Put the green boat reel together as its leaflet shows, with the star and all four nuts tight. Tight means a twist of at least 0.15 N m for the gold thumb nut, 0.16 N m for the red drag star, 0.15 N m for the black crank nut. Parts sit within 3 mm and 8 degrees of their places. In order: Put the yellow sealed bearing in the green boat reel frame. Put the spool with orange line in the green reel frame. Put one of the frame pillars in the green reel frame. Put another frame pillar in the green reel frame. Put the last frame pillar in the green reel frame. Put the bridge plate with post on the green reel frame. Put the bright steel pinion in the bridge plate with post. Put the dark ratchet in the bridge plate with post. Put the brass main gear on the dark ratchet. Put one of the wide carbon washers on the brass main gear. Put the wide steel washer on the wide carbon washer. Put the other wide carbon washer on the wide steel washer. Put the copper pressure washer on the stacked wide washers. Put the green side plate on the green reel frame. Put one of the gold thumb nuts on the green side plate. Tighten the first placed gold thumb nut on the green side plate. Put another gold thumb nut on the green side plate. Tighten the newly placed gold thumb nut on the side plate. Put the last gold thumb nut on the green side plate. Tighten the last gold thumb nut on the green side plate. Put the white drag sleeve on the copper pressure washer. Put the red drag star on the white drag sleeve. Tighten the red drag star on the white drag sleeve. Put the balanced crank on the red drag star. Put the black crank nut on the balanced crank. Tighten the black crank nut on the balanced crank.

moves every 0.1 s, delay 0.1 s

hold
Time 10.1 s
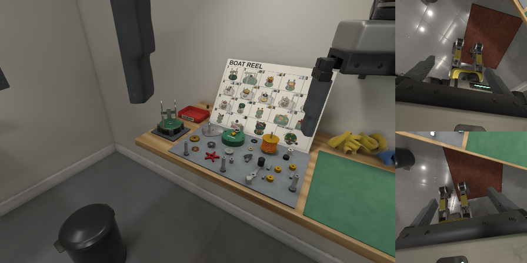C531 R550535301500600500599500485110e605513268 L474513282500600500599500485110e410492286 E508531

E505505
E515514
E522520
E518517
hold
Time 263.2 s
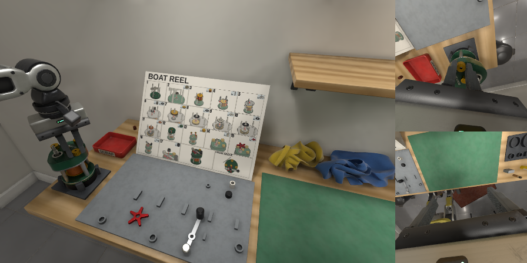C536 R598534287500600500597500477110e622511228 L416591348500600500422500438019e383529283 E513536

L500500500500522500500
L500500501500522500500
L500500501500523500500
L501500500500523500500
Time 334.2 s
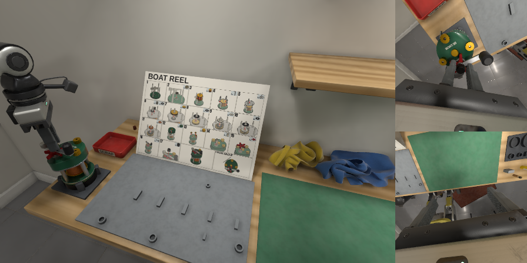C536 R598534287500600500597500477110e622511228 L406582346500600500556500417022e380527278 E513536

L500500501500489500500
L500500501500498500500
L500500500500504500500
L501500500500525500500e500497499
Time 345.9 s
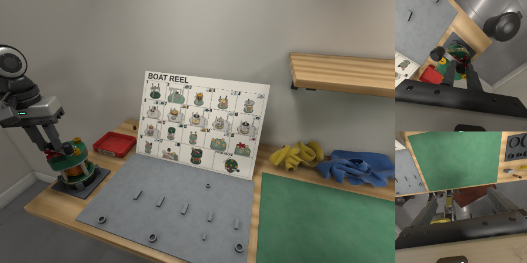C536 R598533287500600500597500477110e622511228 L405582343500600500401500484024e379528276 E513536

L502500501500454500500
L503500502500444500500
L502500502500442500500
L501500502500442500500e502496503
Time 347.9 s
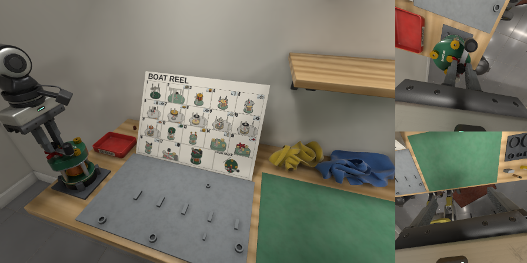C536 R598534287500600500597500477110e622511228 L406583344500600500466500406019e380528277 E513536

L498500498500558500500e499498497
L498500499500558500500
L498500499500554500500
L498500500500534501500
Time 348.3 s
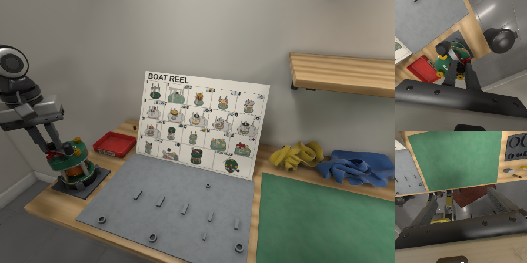C536 R598533287500600500597500477110e622511228 L405582344501600500406501465019e379528276 E513536

hold
L500500500
L500500500500500500500
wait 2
L500500500500500500514
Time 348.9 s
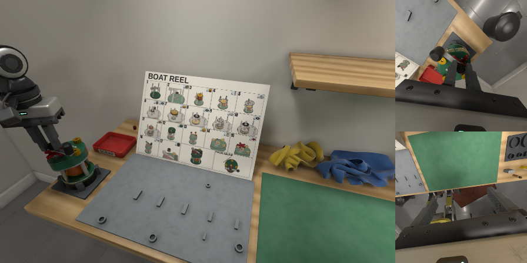C536 R598533287500600500597500477110e622511228 L405582343500600500401500485019e379528276 E513536

L500500500500500500505
hold
hold
L500500500500496500500
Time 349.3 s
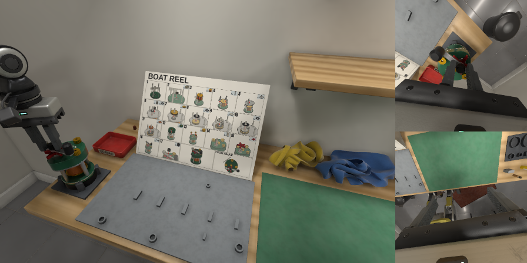C536 R598533287500600500597500477110e622511228 L405582343500600500401500485024e379528276 E513536

L501500501500475500500
L502500501500454500500
L502500501500445500500
L502500502500442500500e502496503
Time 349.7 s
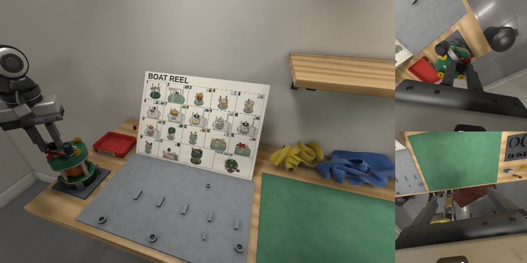C536 R598533287500600500597500477110e622511228 L405582344500600500413500451024e379528276 E513536

L502500502500442500500
L501499502500442500500
L500500502500442500500
L500500503500443500500
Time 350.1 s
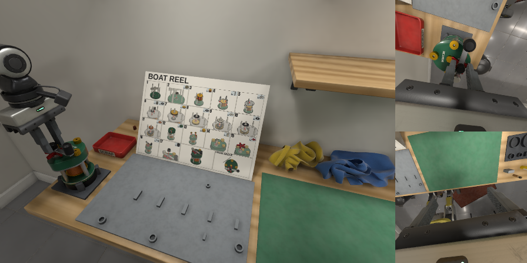C536 R598534287500600500597500477110e622511228 L406583345500600500483500401024e380528277 E513536

L499500503500443500500e502495502
L499500503500446500476
L499500501500466500500
hold
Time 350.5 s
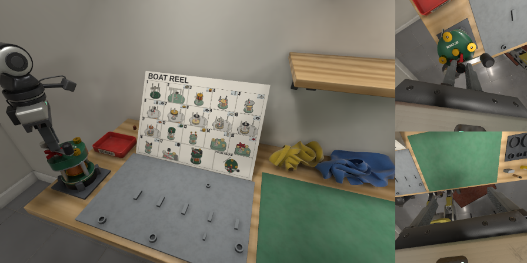C536 R598533287500600500597500477110e622511228 L406582346500600500563500422019e380526278 E513536

hold
L500500500500504500500
L501500499500524500500
L501500498500546500500
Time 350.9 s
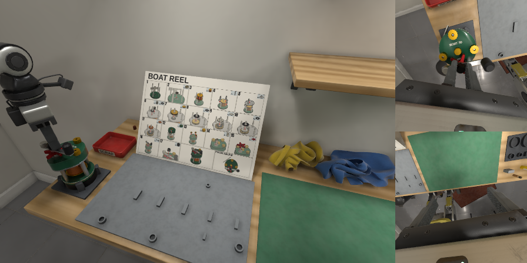C536 R598533287500600500597500477110e622511228 L406582346500600500570500429019e380526278 E513536

L501500498500556500500
L500500497500558500500
L500500497500558500500e499499498
L499500498500557500500
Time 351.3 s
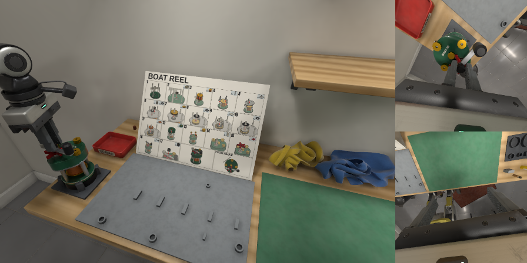C536 R598533287500600500597500477110e622511228 L406582345500600500509500400019e380528277 E513536

L499500498500557500500
L498500498500558500500
L498500498500558501500
L498500499500554501500
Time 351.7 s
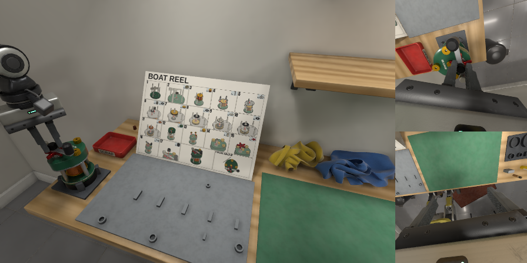C536 R598534287500600500597500477110e622511228 L406582344501600500422501438019e379528276 E513536

L498500500500534500500
L499500500e501496501
L500500500
hold
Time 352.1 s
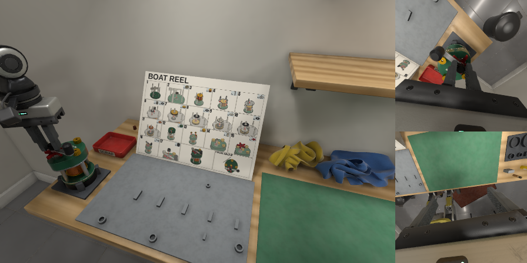C536 R598534287500600500597500477110e622511228 L405582344500600500401500485019e379528276 E513536

hold
L500500500500500500515
L500500500500500500505
hold
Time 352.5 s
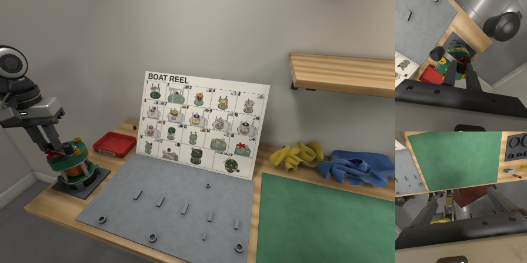C536 R598534287500600500597500477110e622511228 L405582344500600500401500485034e379528276 E513536

hold
L500500500500496500500
L501500500500476500500
L502500501500454500500
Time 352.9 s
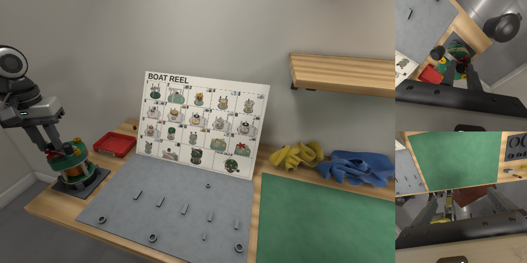C536 R598533287500600500597500477110e622511228 L405582344500600500403500477024e379528276 E513536

L502500501500444500500
L502500502500442500500
L502500502500442500500e502497503
L501500503500443500500
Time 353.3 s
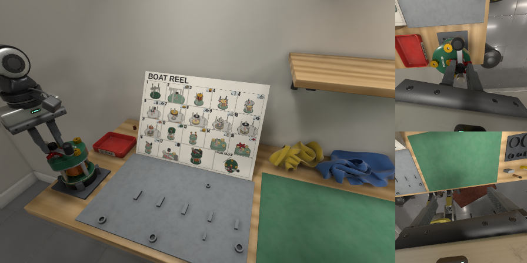C536 R598533287500600500597500477110e622511228 L406583344500600500452500412024e379528277 E513536

L500500503500443500500
L500500502500442500500
L499500503500442500500e502497503
L498500502500446500476
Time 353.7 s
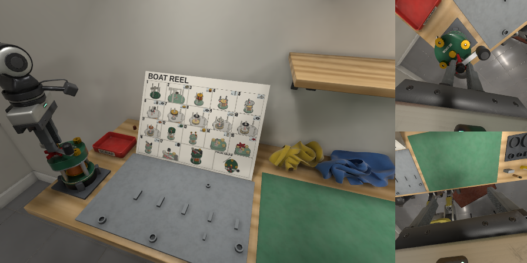C536 R598533287500600500597500477110e622511228 L406582345500600500537500407024e380528278 E513536

L499500501500467500500
L499500501500489500500
L500500500500498500500
L500500500500504500500
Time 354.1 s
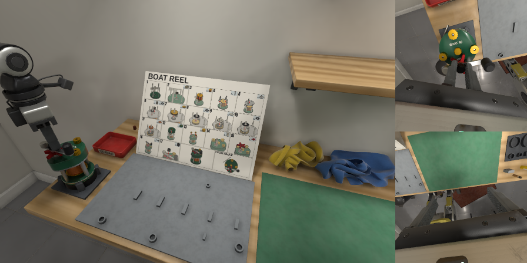C536 R598533287500600500597500477110e622511228 L406582346500600500571500429019e380527278 E513536

L501500499500525500500
L501500498500546500500
L501500498500556500500e499500498
L500500498500558500500
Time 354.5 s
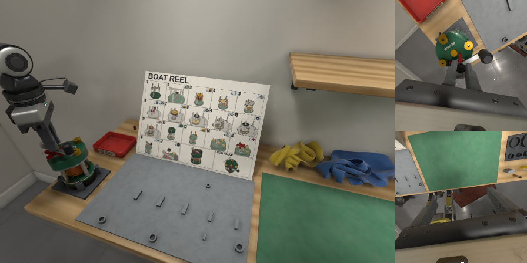C536 R598533287500600500597500477110e622511228 L406582345500600500531500405019e380528278 E513536

L500500498500558500500
L499500498500557500500
L499500498500557500500e499500498
L498500498500558500500
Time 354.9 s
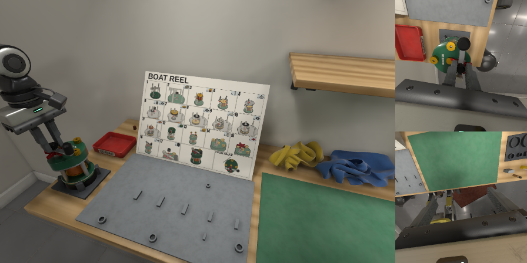C536 R598533287500600500597500477110e622511228 L406582344500600500446500416019e379528277 E513536

L498500498500558500500
L498500499500554500500
L499500499500533501500
L499500500500511501500
